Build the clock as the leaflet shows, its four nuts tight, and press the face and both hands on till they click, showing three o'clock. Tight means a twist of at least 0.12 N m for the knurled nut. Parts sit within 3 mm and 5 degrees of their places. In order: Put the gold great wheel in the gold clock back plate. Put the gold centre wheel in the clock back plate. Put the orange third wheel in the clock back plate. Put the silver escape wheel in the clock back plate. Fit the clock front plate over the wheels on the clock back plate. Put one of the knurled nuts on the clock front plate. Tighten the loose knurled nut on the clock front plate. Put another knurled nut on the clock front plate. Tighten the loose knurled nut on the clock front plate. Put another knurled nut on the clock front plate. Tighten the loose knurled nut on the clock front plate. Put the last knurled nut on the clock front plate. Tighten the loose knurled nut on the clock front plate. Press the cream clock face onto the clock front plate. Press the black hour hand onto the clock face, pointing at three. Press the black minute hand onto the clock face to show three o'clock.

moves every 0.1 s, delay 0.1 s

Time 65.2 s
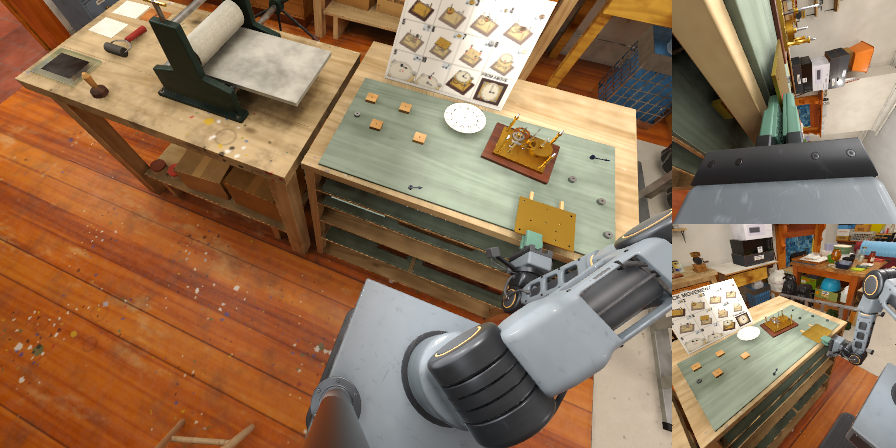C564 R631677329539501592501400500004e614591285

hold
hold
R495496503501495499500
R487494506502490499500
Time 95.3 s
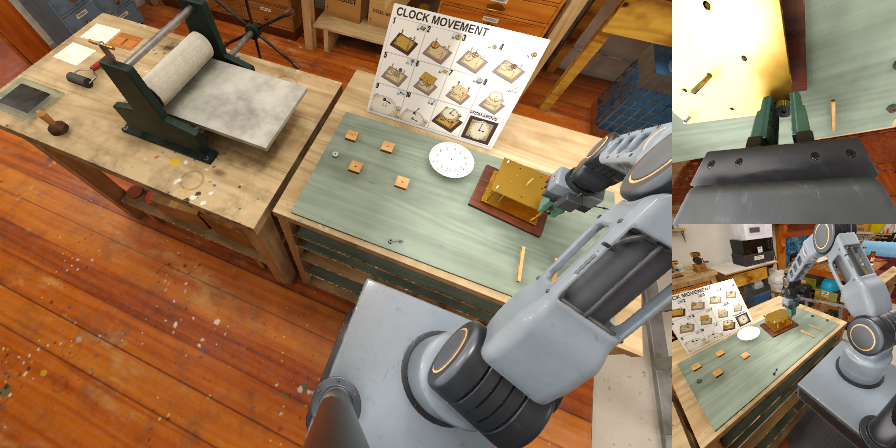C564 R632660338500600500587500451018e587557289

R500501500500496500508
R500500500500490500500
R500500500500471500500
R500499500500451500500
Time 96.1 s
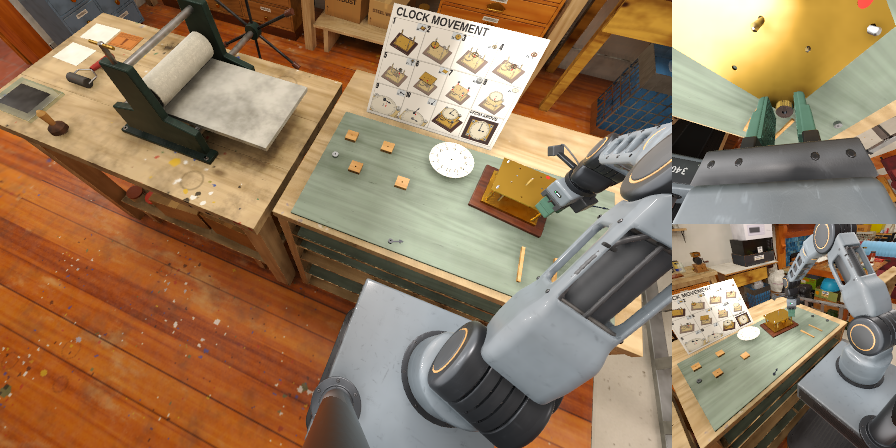C564 R632660338500600500583499556026e587557289

R500499500500441500500
R500500500500441500500
R500500500500442501500
R500500500499442501500
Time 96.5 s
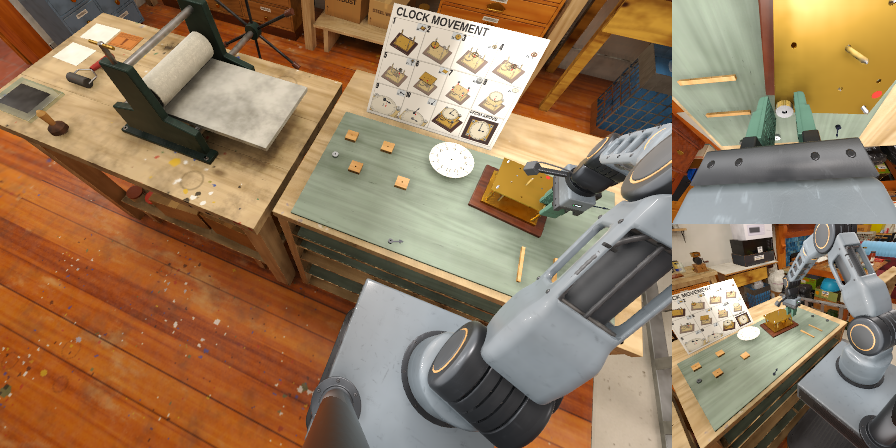C564 R632660338500600501508499600026e587557289

R500500500500441500500
R500500500500441500500
R500500500500441500500
R500500500500441500500
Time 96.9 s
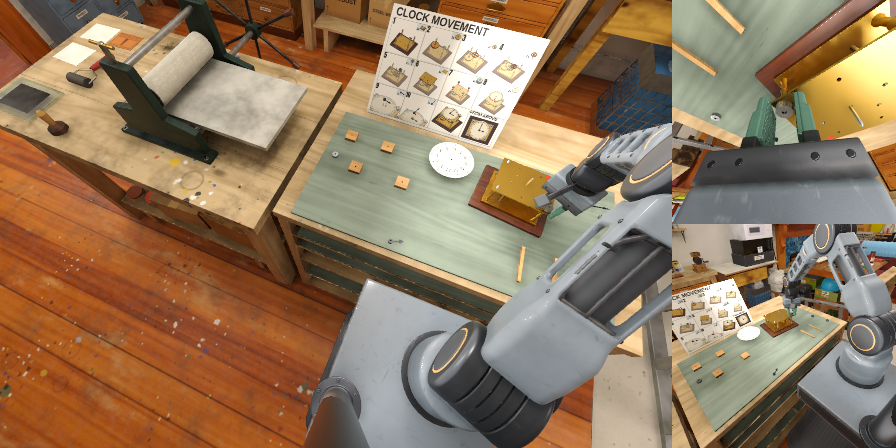C564 R632660338500600500427500568026e587557289

R500500500500442500500
R500500500500442500500
R500500500500441500500
R500500500500441500500
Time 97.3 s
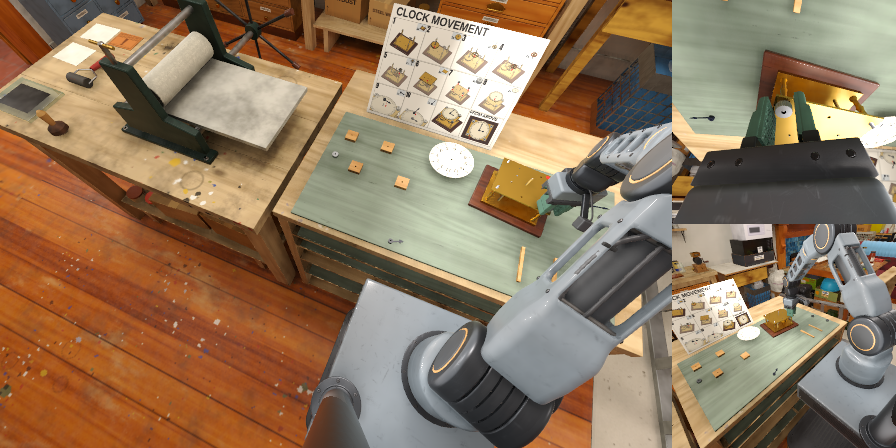C564 R632660338500600500401500485026e587557289

R500500500500441500500
R500500500500441500500
R500500500500442500500
R500500500500442500500
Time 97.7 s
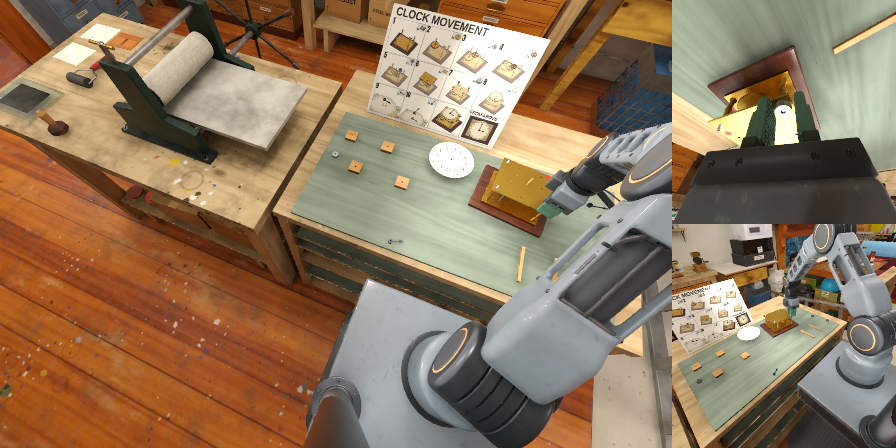C564 R632660338500600500450500414026e587557289

R500499500500441500500
R500499500500446500474
R500500500500469500500
R500500500500497500500
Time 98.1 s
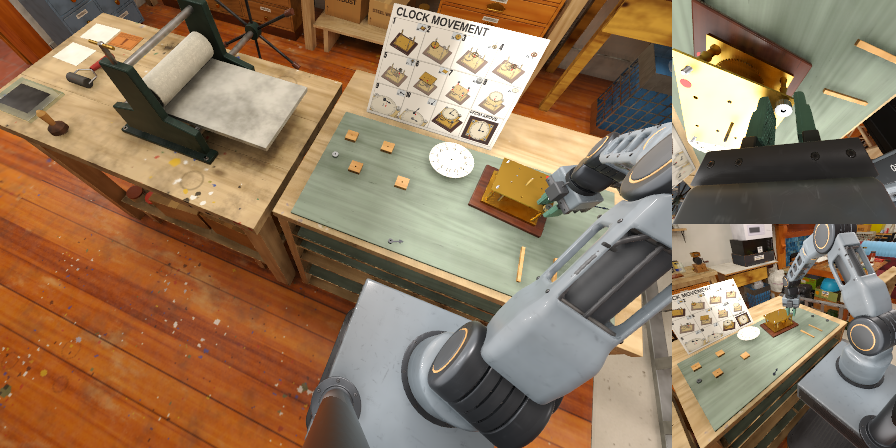C564 R632660338500600500519500402026e587557289

R500500500500527500500
R500500500500549500500
R500500500500557500500
R500500499500559500500
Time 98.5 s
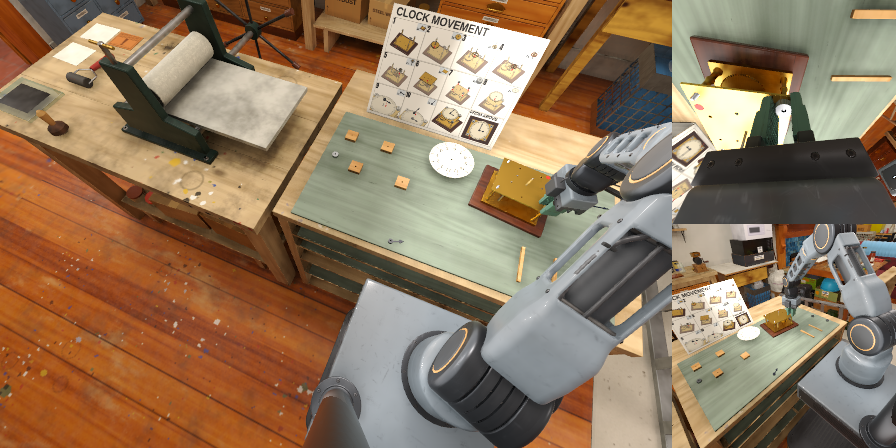C564 R632660338500600500459500409018e587557289

R500500499500559500500
R500500499500559500500
R500500499500559500500
R500500499500559500500
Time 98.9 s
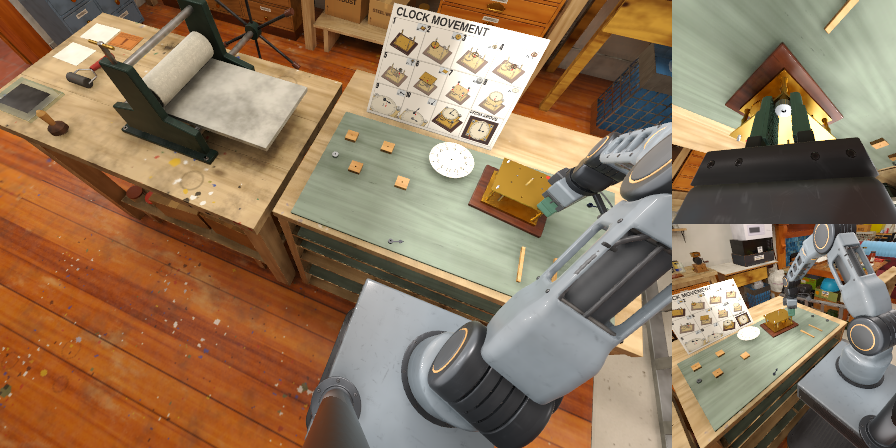C564 R632660338500600500403500476018e587557289

R500500499500559500500
R499500499500558500500
R499500499500558500500
R499501499500559500500
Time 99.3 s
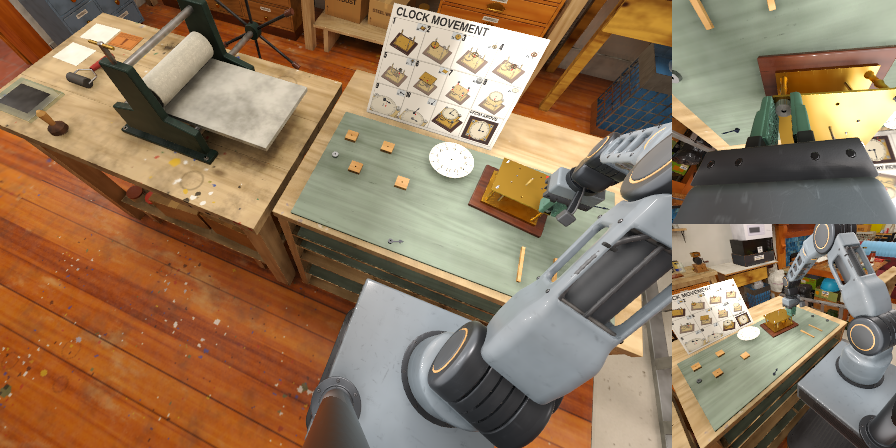C564 R632660338500600500420500560018e587557289

R499501499500559500500
R499501499500559501500
R499501499500559501500
R499501499500558500500
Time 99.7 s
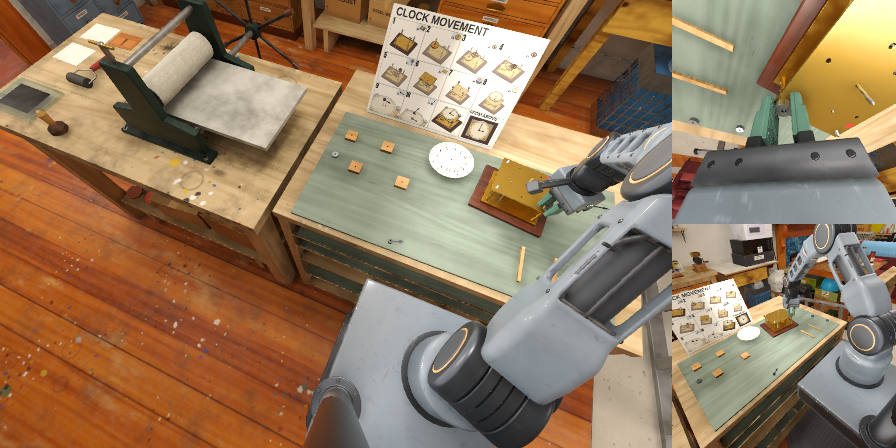C564 R632660338500600500498500600018e587557289

R499501500500558500500
R499501500500559500500
R499501500500559500500
R499501500500559500500
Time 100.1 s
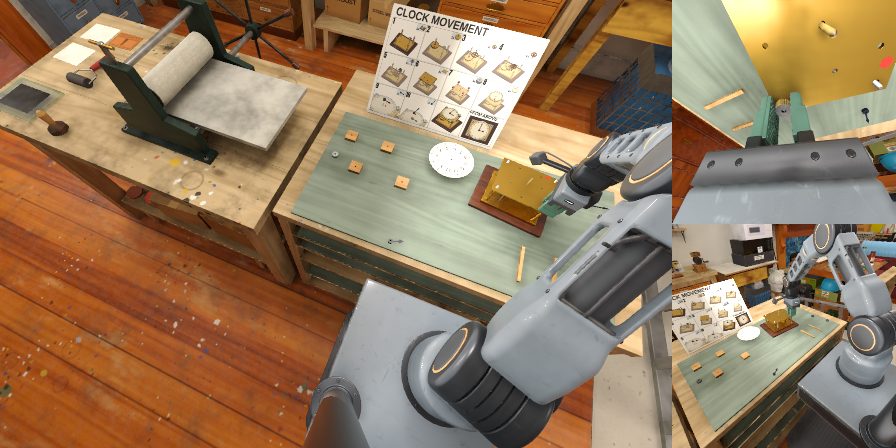C564 R632660338500600500577500564018e587557289

R499501500500559500500
R499501500500559500500
R500501500500558500500
R500501500500554500500
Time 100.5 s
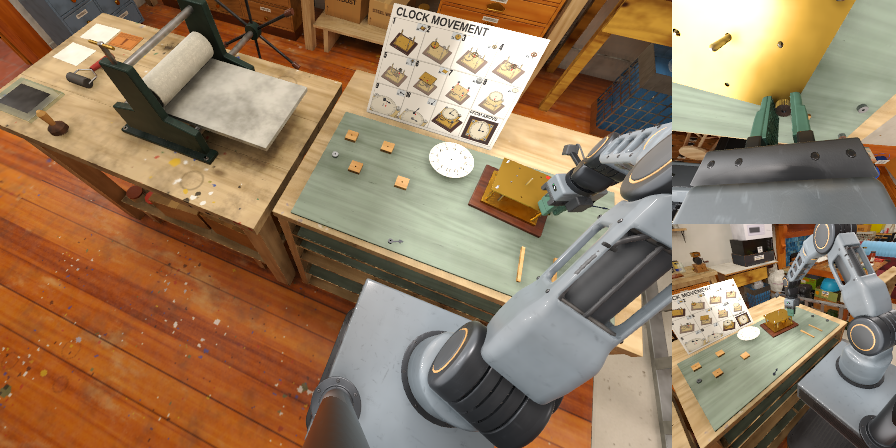C564 R632660338500600500598500480018e587557289

R500501500500534499500
R500501500500512499500
R500501500500502500500
hold
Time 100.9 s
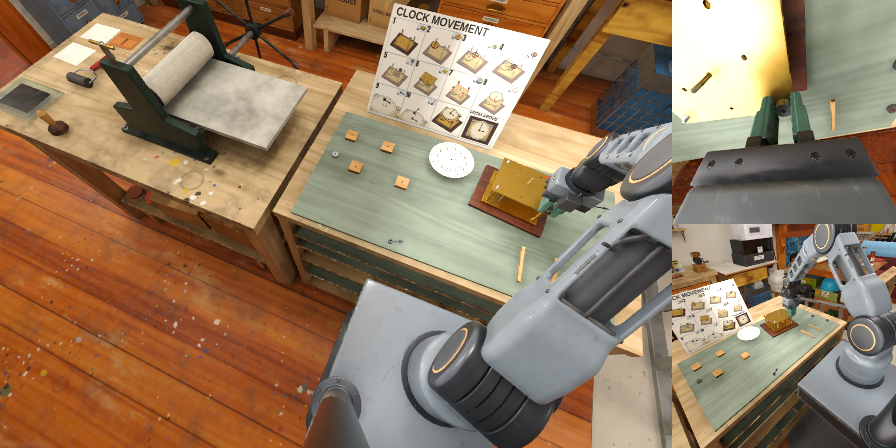C564 R632660338500600500587500451018e587557289

hold
R500501500500496500514
R500501500500490500507
R500501500500471500500
R500501500500451500500
